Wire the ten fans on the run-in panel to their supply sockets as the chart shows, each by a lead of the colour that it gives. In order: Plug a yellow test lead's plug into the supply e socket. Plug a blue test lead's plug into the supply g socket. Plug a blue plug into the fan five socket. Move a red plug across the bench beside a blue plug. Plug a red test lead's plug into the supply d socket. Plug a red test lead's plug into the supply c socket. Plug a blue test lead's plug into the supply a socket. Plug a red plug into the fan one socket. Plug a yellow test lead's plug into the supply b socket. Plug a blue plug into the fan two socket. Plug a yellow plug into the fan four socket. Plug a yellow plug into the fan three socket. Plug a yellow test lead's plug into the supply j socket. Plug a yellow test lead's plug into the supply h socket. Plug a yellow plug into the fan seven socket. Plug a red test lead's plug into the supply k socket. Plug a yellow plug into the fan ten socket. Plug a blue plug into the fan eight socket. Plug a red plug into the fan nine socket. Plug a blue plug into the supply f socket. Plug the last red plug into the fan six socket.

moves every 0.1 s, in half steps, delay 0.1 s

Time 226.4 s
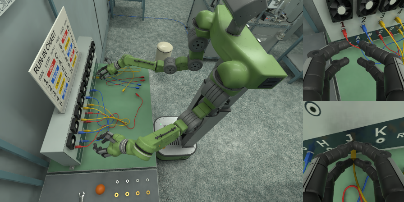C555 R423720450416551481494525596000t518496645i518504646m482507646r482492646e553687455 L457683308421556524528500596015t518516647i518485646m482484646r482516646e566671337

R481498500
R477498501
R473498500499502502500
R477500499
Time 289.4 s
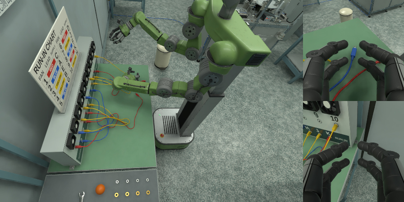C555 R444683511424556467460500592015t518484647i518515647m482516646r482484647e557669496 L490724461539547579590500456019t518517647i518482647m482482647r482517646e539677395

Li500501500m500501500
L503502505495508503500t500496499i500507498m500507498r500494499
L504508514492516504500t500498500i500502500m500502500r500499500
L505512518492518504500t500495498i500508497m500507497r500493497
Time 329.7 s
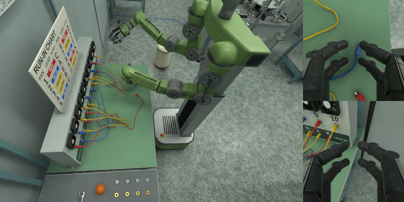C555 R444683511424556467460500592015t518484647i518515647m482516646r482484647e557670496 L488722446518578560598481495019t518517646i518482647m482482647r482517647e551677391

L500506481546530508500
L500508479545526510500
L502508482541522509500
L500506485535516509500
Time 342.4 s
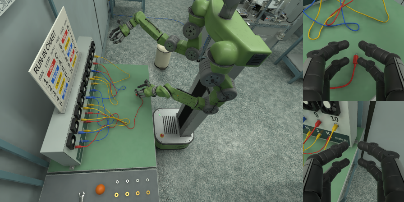C555 R444683510424556467460500592015t518484647i518515647m482516646r482484647e556669496 L500718416433560543554501584016t518516646i518484646m482484647r482516647e616697380

L506532500
hold
hold
L503498499
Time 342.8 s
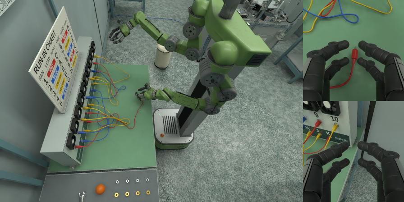C555 R444683510424556467460500592015t518484647i518515647m482516646r482484647e556669496 L500724416433560544555500584016t518516646i518484646m482484647r482516647e618698380

L502504501
L497516501
L494526504500498500500
L494530506
L496526505
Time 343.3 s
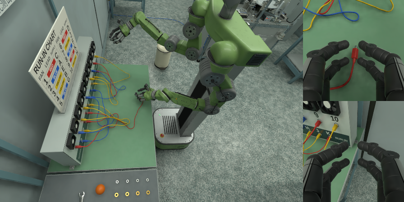C555 R444683511424556467460500592015t518484647i518515647m482516646r482484647e556669496 L500728417433560543554500584016t518516646i518484646m482484647r482516647e618698380

L499514502
hold
hold
Lt500496500i500504500m500504500r500496500
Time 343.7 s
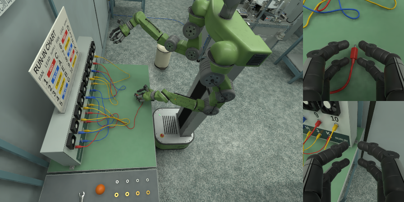C555 R444683511424556467460500592015t518484647i518515647m482516646r482484647e556669496 L499730418433560543554500584016t518516646i518484646m482484646r482515646e617699379

Lm500505500r500495500
Lt500496500i500504500
Lt500496500i500504500m500505500r500495500
Lt500496500i500504500m500505500r500494500
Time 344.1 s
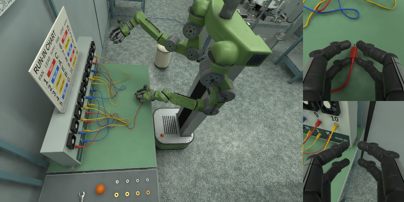C555 R444683511424556467460500592015t518484647i518515647m482516646r482484647e556669496 L499730418433560543554500584006t518511646i518488646m482489647r482512647e617699379

Lt500496500i500504500m500505500
L501506496t500496500i500504500m500506499r500494499
Lt500496500i500504500m500501499r500499499
Lt500499500i500503499m500505498r500494498
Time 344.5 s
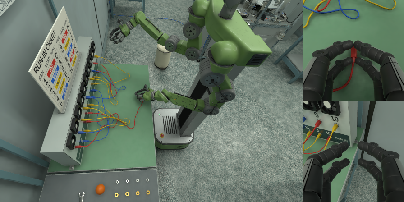C555 R444683511424556467460500592015t518484647i518515647m482516646r482484647e556669496 L499730418433560543554500584000t518506646i518492647m482491647r482511648e617699380

Lt500489494i500517491m500520490r500479490
Lt500478486i500532479m500535478r500463478
Lt500469477i500543464m500545463r500452462
Lt500470478i500542465
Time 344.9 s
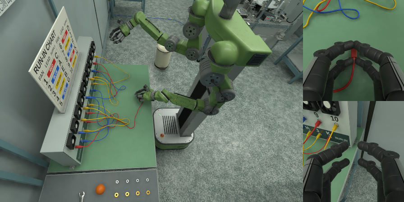C555 R444683511424556467460500592015t518484647i518515647m482516646r482484647e556669496 L499730418433560543554500584000t518504645i518495645m482494646r482510647e617699380

Li500542466
hold
L501494496
L504468495
L501432496500496500500
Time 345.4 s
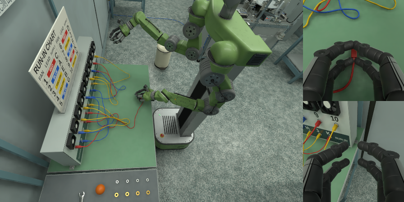C555 R444683511424556467460500592015t518484647i518515647m482516646r482484647e556669496 L499730417433560543554500584000t518504645i518495645m482494646r482509647e617698380

L495402496499490497500
L484382497499486497500
L477374499499484497500
L463380499499482496500
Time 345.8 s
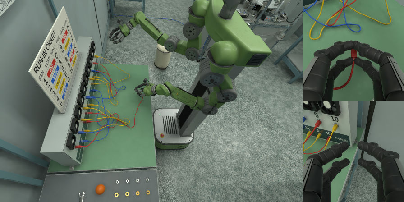C555 R444683510424556467460500592015t518484647i518515647m482516646r482484647e556669496 L497709417431561538548500588000t518504645i518495645m482493646r482509647e609696379

L439398495497474495500
L414426493497468495500r500454463
L396460492499466497500e382490534
L387486491500464500500t500471479e390494534
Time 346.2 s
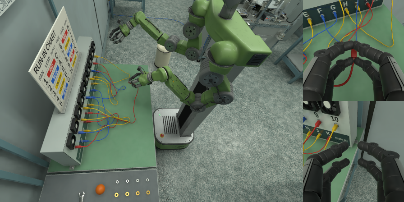C555 R444683510424556467460500592015t518484647i518515647m482516646r482484647e556669496 L482690415427564523530500595000t518504645i518495645m482493646r482509647e585693384

L383496492499464502500e396492536
L383502492499464504500e405488535
Re500498500 L387516491500466506500e414492531
L399528487499472508500
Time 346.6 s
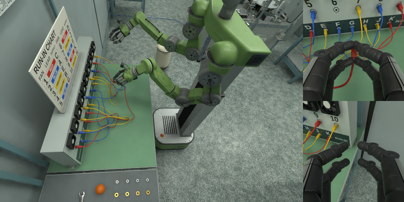C555 R444683511424556467460500592015t518484647i518515647m482516646r482484647e557669496 L459689413424564506507500600000t518504645i518495645m482493646r482509647e569691390

L416534475500482506500
L434532462
L449520456
L464508463
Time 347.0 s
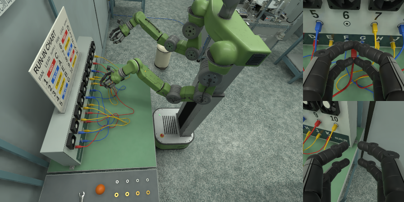C555 R444683511424556467460500592015t518484647i518515647m482516646r482484647e557669496 L440695409422562495493500600000t518504645i518495645m482494646r482509647e556690393

L482502477499500502500
L496502492
hold
hold
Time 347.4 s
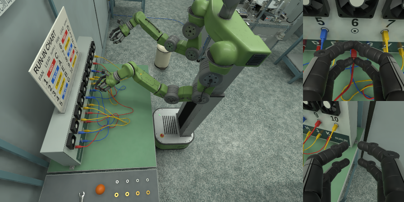C555 R444683511424556467460500592015t518484647i518515647m482516646r482484647e557669496 L435696404422562494493500600000t518504645i518495645m482493646r482509647e553689392

L488498498
L474500496
L466498495
L468500496
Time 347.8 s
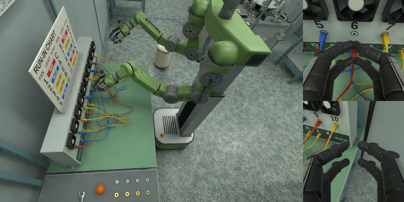C555 R444683511424556467460500592015t518484647i518515647m482516646r482484647e557669496 L431696404422562494493500600000t518504645i518495645m482493646r482509647e549688392

L477498499
L488498498
L492498498
L490496497
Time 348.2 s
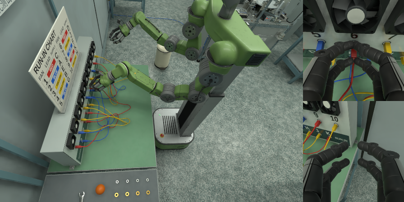C555 R444683511424556467460500592015t518484647i518515647m482516646r482484647e557669496 L426696403422562494493500600000t518504645i518495645m482493646r482509647e546686392

L488496498
L482496496
L476496496
L474496496
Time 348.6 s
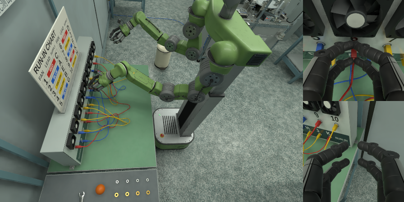C555 R444683511424556467460500592015t518484647i518515647m482516646r482484647e557669496 L424696403422562494493500600000t518504645i518495645m482493646r482509647e543685393

L478498495
L485498495
L493498496
L503498497
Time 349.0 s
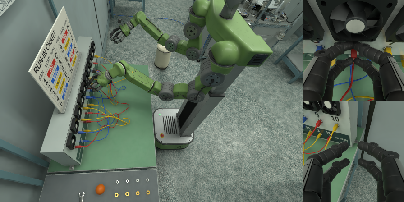C555 R445682511424556467460500592015t518484647i518515647m482516646r482484647e557669496 L423696403422563495493500600000t518504645i518495645m482493646r482509646e542684393

L507498498
L507500498
L507498498
hold
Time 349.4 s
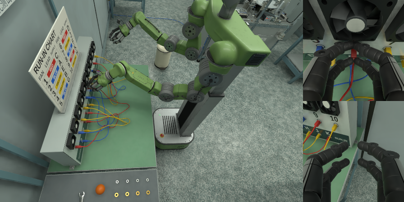C555 R443683511424556467460500592015t518484647i518515647m482516646r482484647e556669496 L424696403422562495493500600000t518504645i518495645m482493646r482509647e544685393

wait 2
Lt500474483i500538471m500541468r500457468
Lt500488492i500522486m500524484r500474484
Lt500505500i500499498m500501497r500498497
Lt500511502i500490501m500491500r500507500
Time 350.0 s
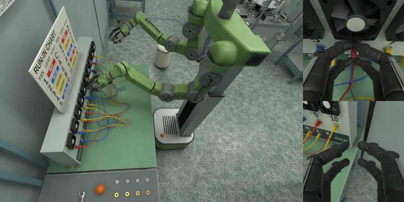C555 R444683511424556467460500592015t518484647i518515647m482516646r482484647e557669496 L424696403421561495493500600000t518505645i518495645m482493646r482509647e544685392

Lm500490501r500508500
Lm500490501r500508501
Lm500496501r500503501
Lt500501500m500500501
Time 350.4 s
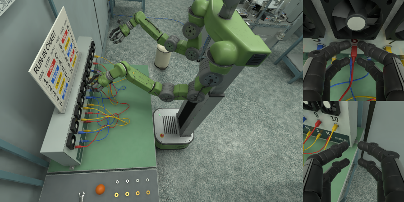C555 R444683511424556467460500592015t518484647i518515647m482516646r482484647e557669496 L424696403421562494493500600013t518515647i518486646m482483646r482516646e544685392

L513494500m500501500r500499500
L535484503
L555468518501500504500
L567456538499500510500
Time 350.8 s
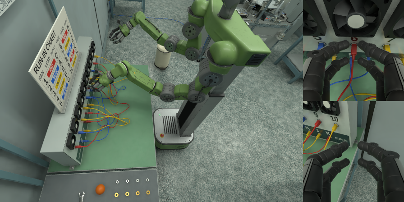C555 R443683511424556467460500592015t518484647i518515647m482516646r482484647e557669496 L429694404421561494493500600014t518515647i518485646m482484647r482516647e549687393

L566452549498500512500
L552460546499500510500
L534474532500500506500
L514488515
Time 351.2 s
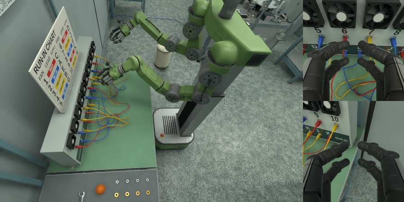C555 R444683511424556467460500592015t518484647i518515647m482516646r482484647e557669496 L441685413417555494493500600014t518515647i518485646m482484646r482516647e556689395

L504496501
hold
hold
L504498499
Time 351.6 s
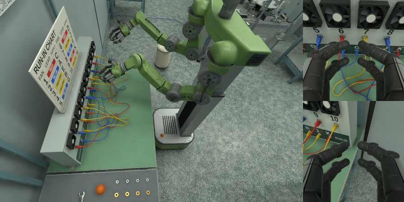C555 R444683511424556467460500592015t518484647i518515647m482516646r482484647e557669496 L441684414416555494493500600014t518515647i518485646m482484646r482516647e556689395

hold
L504498501
hold
hold
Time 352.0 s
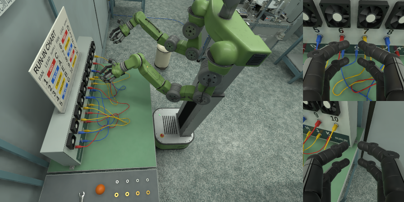C555 R444683511424556467460500592015t518484647i518515647m482516646r482484647e557669496 L442684415416555494493500600014t518515647i518485646m482484646r482516647e557689395

hold
Rt500494500i500506500m500506500r500495500e495508503 L499498464500504500500t500506500i500494500m500495500r500506500e498498499
R503498499502498501500t500489500i500512500m500511500r500489500e496506501 L495498429500508500500t500512500i500488500m500489500r500511500e503508472
Rt500484500i500516500m500516500r500484500 L494498395501512498500t500516500i500483500m500484500r500516500
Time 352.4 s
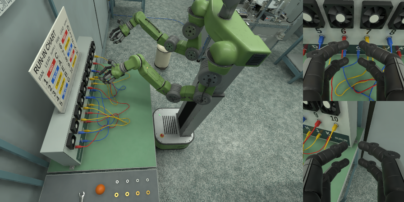C555 R444683511424556467460500592025t518479647i518520647m482520646r482480647e556670496 L441684408416555496496500600025t518521647i518480646m482480646r482520647e557689392

Ri500513500m500513500r500487500 L492496375501514498500t500512500m500487500
L497496367501516498500r500508500
L501496366500516500500
L507496366500518500500
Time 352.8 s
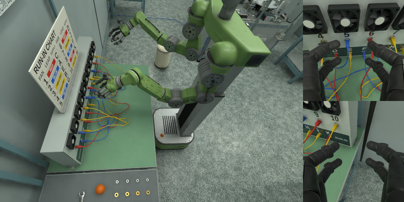C555 R444683510424556467459500591049t518467647i518532647m482533646r482468647e556670496 L440684382417556506507500600049t518533647i518467646m482468647r482532647e557689382

L509496366500518500500
L511498367500520500500
L513498368500518500500
L531498378500516500500
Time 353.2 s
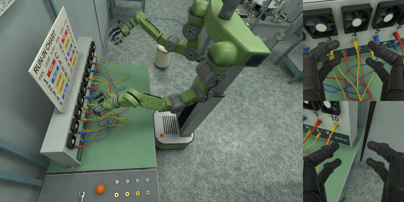C555 R444683511424556467459500591049t518467647i518533647m482533646r482467647e556670496 L441683354419556518521500598050t518533647i518467646m482467647r482533647e554686369

L553498395500514500500
Re498498499 L565496428499510502500e519504468
L563496459
L540500486
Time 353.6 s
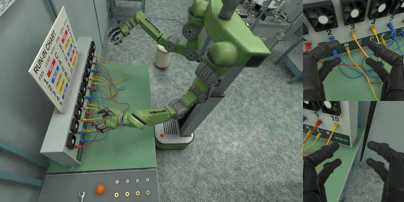C555 R444683510424556467459499591049t518467647i518533647m482533646r482467647e556670496 L452683338420555524528500596050t518533647i518467646m482467647r482533647e556685363

hold
L501500503501500498500
hold
hold
